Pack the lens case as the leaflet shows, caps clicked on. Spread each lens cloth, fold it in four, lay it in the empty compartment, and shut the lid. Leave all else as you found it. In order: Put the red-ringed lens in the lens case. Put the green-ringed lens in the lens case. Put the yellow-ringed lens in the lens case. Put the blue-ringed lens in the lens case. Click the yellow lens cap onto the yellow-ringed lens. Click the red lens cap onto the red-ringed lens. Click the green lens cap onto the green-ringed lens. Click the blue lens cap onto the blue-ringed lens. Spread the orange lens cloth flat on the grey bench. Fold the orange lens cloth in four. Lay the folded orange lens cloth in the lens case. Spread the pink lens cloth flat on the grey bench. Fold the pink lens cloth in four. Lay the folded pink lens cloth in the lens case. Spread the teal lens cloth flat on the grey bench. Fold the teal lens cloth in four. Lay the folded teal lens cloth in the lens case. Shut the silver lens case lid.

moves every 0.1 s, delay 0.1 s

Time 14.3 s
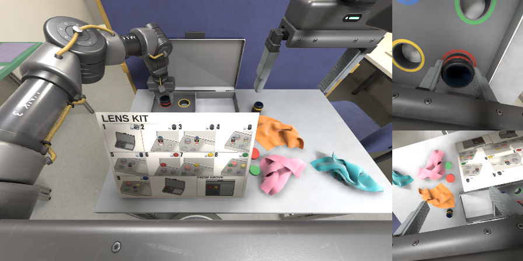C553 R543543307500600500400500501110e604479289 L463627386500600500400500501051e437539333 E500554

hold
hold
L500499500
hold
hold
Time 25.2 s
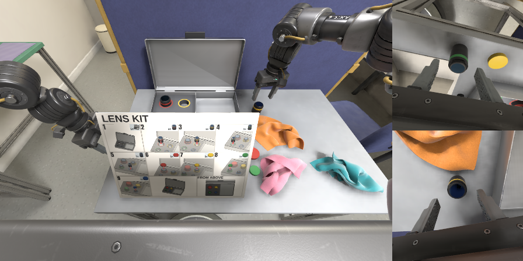C554 R575615378500600499401500484068e598527324 L425621322534594499501500600065e355533288 E500554

R500531499501500500500 L507516500
R500524500 L505513500
R500517500 L503508500
R500508500 L501503500
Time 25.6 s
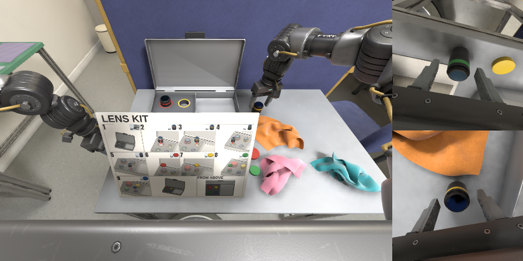C554 R575627378500600500401500484068e598536325 L427627322534594499501500600065e356537291 E500554

hold
hold
hold
R500500500500500500460 L500500500500500500460
R500500500500500500460 L500500500500500500460
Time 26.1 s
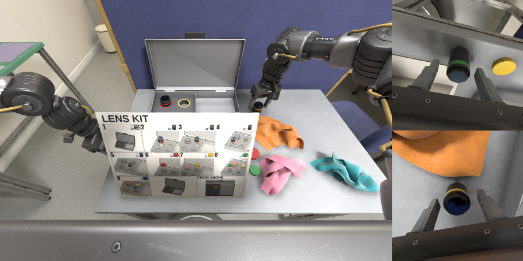C554 R575628378500600500401500483068e598536325 L428627322534594500501500600065e357537291 E500554

R500500500500500500460 L500500500500500500460
R500500500500500500460 L500500499500500500460
R500500500500500500460 L500500499500500500463
R500500500500500500490
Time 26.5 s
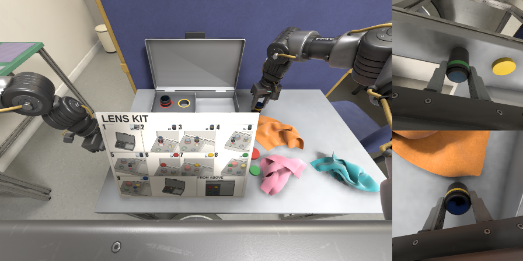C554 R575628378500600500401500483042e598536325 L428627322534594500501500600037e357537291 E500554

R500500500500500500490
R500500500500500500490
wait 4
R500493500 L499493500e500493498
R500485500 L498486501
R500476500 L497476501
R500471498e500479496 L496471502
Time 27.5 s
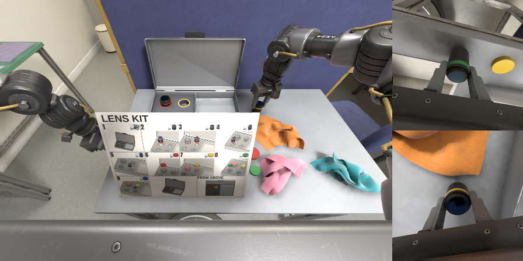C554 R575624378500600500401500483042e599533324 L427624322534594500501500600037e356534289 E500554

R497469495500501500500 L494469506
R493471491500503500500 L492472511
R486477486500506500500 L489476517
R481482482499509500500e502484495 L487480520
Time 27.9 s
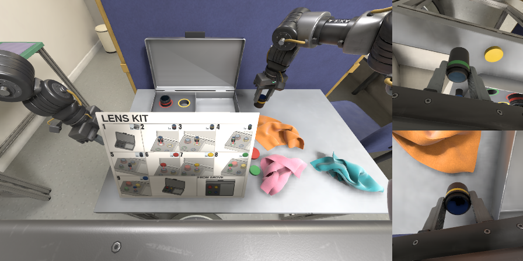C554 R573614377500600501401500485042e599527323 L425614324534594500501500600037e355530287 E500554

R477485479499511500500e500482495 L489485517
R476486477499511500500e500484495 L492490512
R476488478500510500500e501490496
R479490481500509500500e500495498
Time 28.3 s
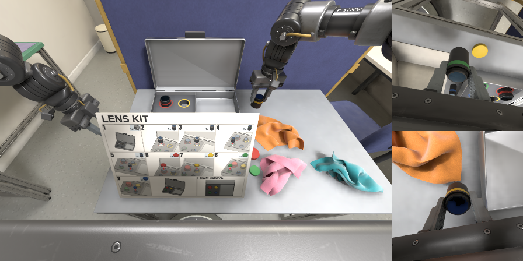C554 R564608368500600500400500500042e600521321 L421607331534594499501500600037e356527287 E500554

R485493486500507501500e500496499 L500499500
R489495490499505501500
R494497494
R497498497500501500500
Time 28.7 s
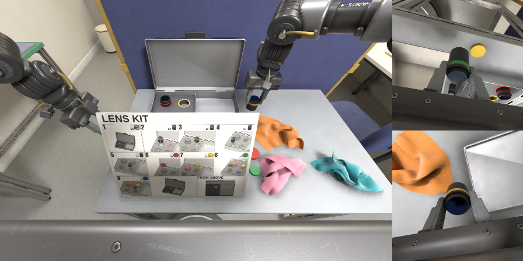C554 R559606363500600500400500508042e600519320 L420607331534594500501500600037e356527287 E500554

R500499499
hold
hold
B500500504
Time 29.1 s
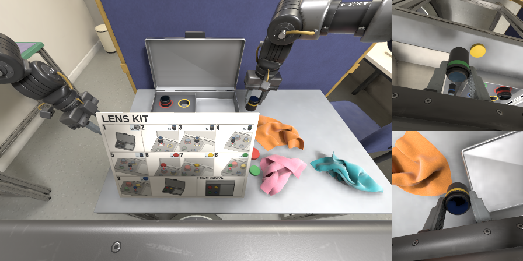C554 R558605362500600500400500509042e600519320 L420607331534594500501500600037e356527287 E500554

B500500517
R499500500 B500500536
R497499500 L498500499 B500500553
B500500562
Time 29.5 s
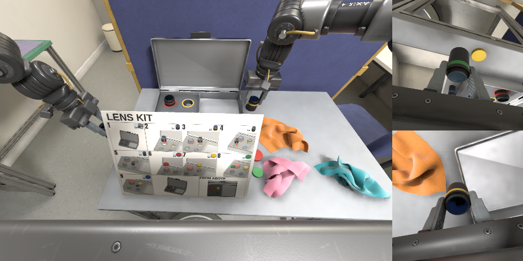C554 R558605362499600500400499509042e599519320 L420607331534594499501500600037e355527287 E500554

B500500565
L500499499 B500500561
B500500552
B500500536
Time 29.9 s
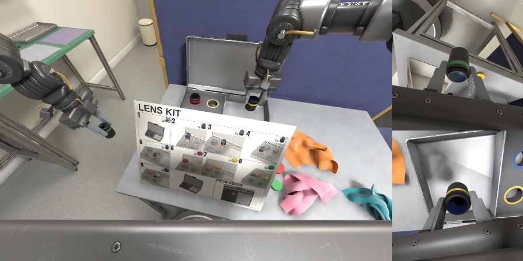C554 R558605362500600500400500509042e598519322 L420607331534594500501500600037e355527284 E500554

B500500518
R502500500 L502499500
L503499501
hold
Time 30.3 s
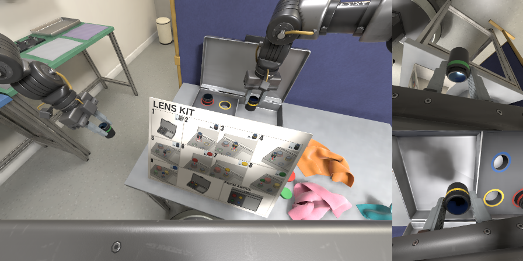C554 R558605362500600500400500509042e600519321 L420607331534594500501500600037e356527287 E500554

hold
R499499499
hold
hold
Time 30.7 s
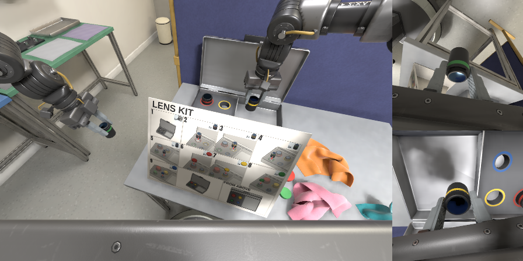C554 R558605362500600500400500509042e600519320 L421607331534594500501500600037e356527287 E500554

hold
hold
hold
R494499503500501500500
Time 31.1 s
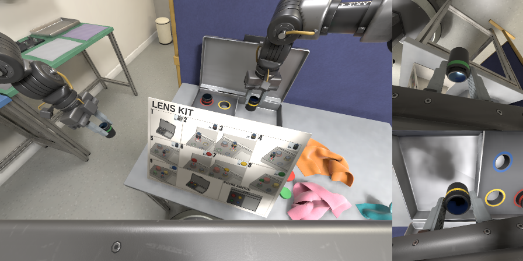C554 R558605362500600500400500509042e600519320 L421607331534594500501500600037e356527287 E500554

R487499507500503500500
R478500513500505500500
R472500516500507500500
R469501519500507500500
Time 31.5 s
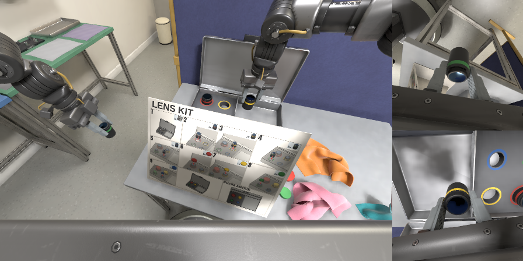C554 R552605366500600500401500514042e592520324 L421607331534594500501500600037e356527287 E500554

R470502520501507500500
R473504522501505500500
R476506524
R480510524
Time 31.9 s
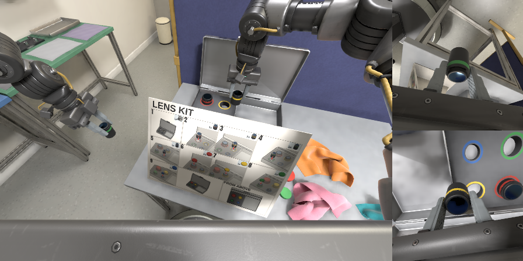C554 R542606373500600500402500522042e581522327 L421607331534594500501500600037e356527287 E500554

R483515522
R489522516
R494527509
R499524503
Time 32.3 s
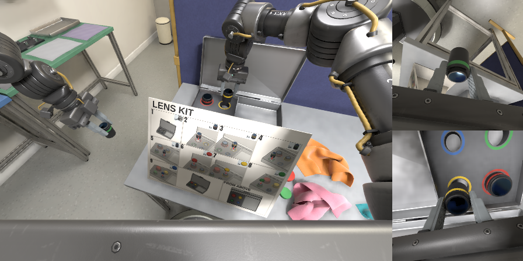C554 R536612381500600500402500522042e568528330 L421607331534594500501500600037e356527287 E500554

R500517501
hold
R500502500
hold
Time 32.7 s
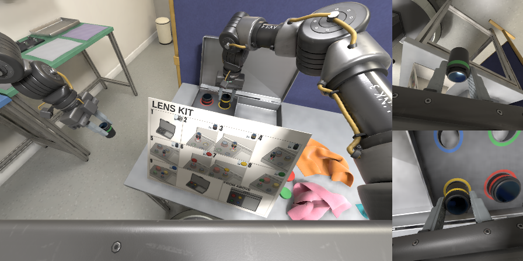C554 R535619382500600501402500522042e566534331 L421607331534594500501500600037e356527287 E500554

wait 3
R501500500
R501501501
R501503501e498499500
R501504500
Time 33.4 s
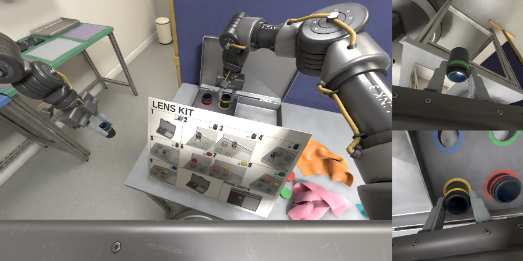C554 R535620382500600501402500522042e567534331 L421607331534594500501500600037e356527287 E500554

R501505499
R500506499
R500508499
R500508500
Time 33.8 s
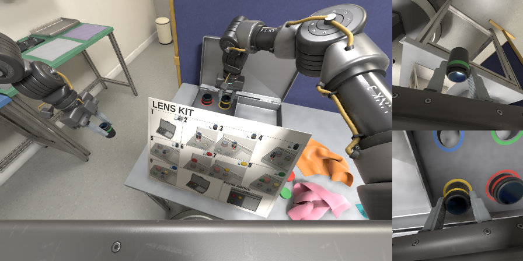C554 R535622382500600501402500522042e566535331 L421607331534594500501500600037e356527287 E500554

R500508500
R500507500
R500507499
R500506499
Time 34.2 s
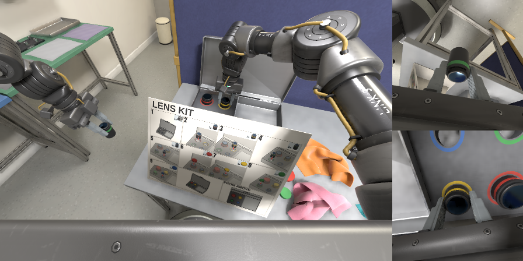C554 R535626382500600501402500522042e566537332 L421607331534594500501500600037e356527287 E500554

R500506499
R500504500
R500503500
hold
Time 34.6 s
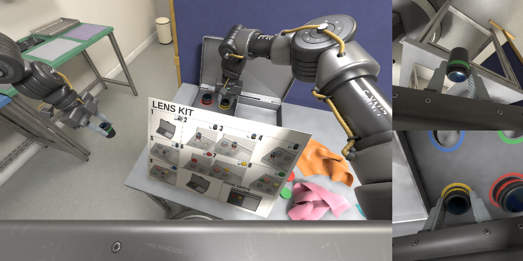C553 R535627383500600501402500522042e566539332 L421607331534594500501500600037e356527287 E500554

hold
hold
R501502500499500500514
R501501500500500500510
hold
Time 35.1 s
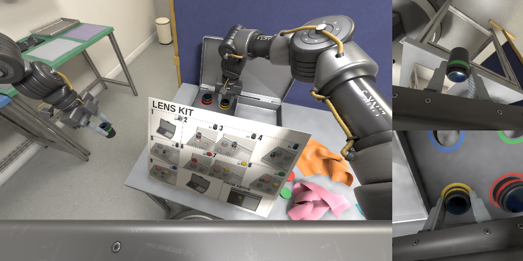C553 R535627383500600500402500522042e565539332 L421607331534594500501500600037e356527287 E500554

hold
hold
R500499499
hold
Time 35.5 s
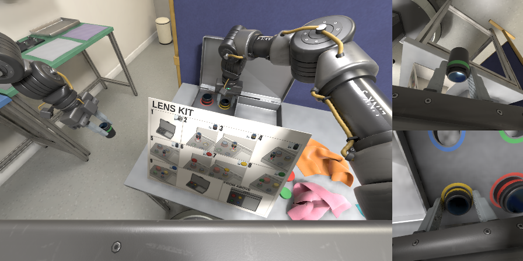C554 R535628382500600501402500522052e566539332 L421607331534594500501500600037e356527287 E500554

R500499500
hold
hold
hold
R500492500
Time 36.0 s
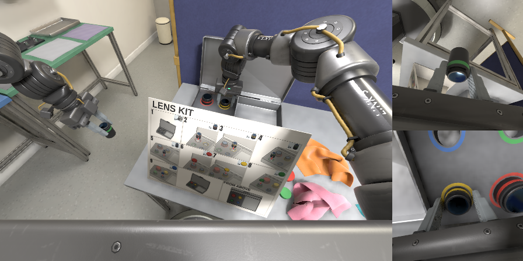C554 R535627382500600501402500522052e566539332 L421607331534594500501500600037e356527287 E500554

R500484500
R500475500
R500471498
R503468496500499500500
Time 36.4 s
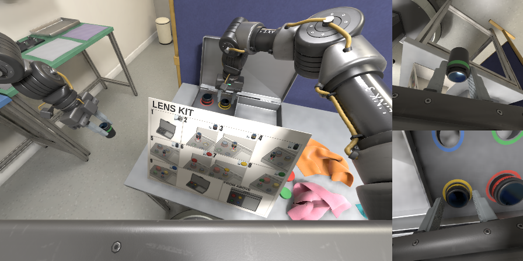C554 R535621383500600501402500522052e566535331 L421607331534594500501500600037e356527287 E500554

R507470491499496500500e513475494 L501499501
R512476484499491500500 L506499505500501500500
R518483477500486500500 L512498511500503500500
R522489473500482500500 L518498517500505500500
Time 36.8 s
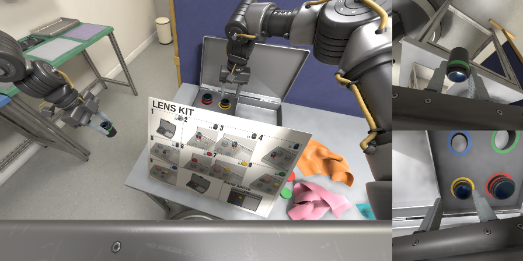C553 R540609377500600501401500512052e575524329 L423607333534594499503500600037e358526290 E500554

R525491470500481500500 L522498523500506500500
R525492469499481500500 L525498526500507500500
R524491469499481500500 L526498527500508500500
R523492470499482500500e534486485 L527497527501508500500
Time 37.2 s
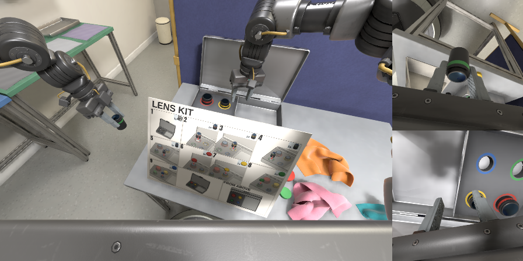C554 R549606365500600501401500486052e591519324 L431606342534594495512501599037e367524301 E500554

R523492471500482500500 L527497527501508500500
R521493473499481500500 L527497528501508500500
R518494477499481500500 L527498527500508500500
R514496483499481500500 L528497528500508500500e538494525
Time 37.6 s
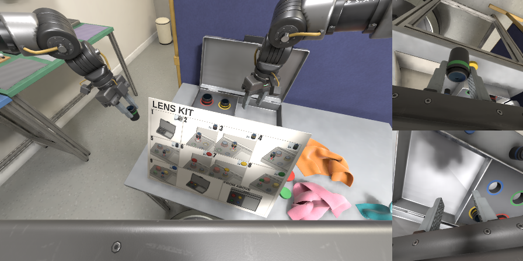C553 R556604356500600501407500464052e600516319 L441606352533594492522500598037e377523309 E500554

R510497488500481500500 L528497527500507500500e539494523
R507498491500481500500 L531498523501505500500e536496520
R505498492500481500500 L534499517501503500500
R504498493500481500500 L536499512
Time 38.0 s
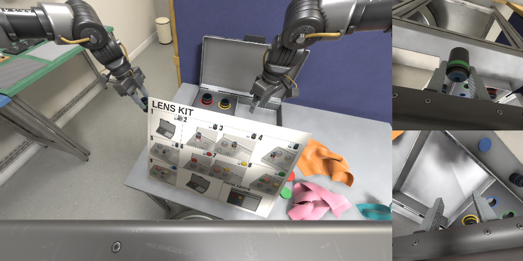C554 R560602351499600501420500439052e606513315 L454605362532594489530500595037e395521320 E500554

R504498493500481500500 L537499509
R505498493500481500500 L538499508
R505498492500481500500e504494495 L539499507
R505499492500481500500e503493495 L540500507
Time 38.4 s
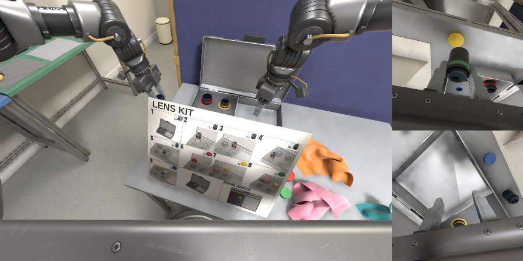C554 R562602348499600501439500421052e609512313 L469605365532594489531500595037e407522325 E500554

R505499492500481499504e504495495 L540500507
R505499493500481499500e505497495 L540500507
R505498493500481500500e505497495 L540499507
R505498493500481500500 L540500504
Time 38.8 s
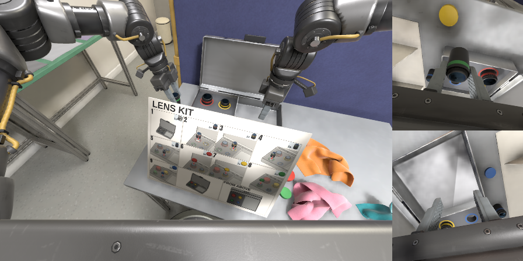C554 R564601345500600501461500408056e610510311 L485605368532594489530500595037e421523329 E500554

R505498492500481500500 L539502501
R505499492500481500500 L537505497
R505498492500481500500 L537508494
R504498493500483500503 L532512492
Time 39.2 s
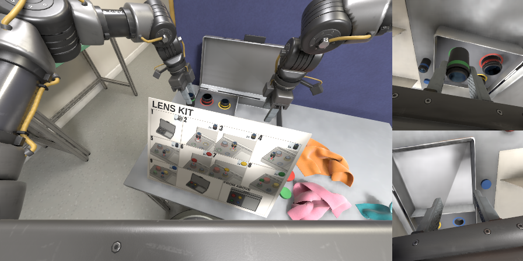C554 R565601342499600501486501401056e613509309 L499607368532594490531500595037e433526331 E500554

R504498494500485500500 L527516493
R503499495500489500500 L518520495
R502499497499492500495 L510523497
R500500498 L503521499
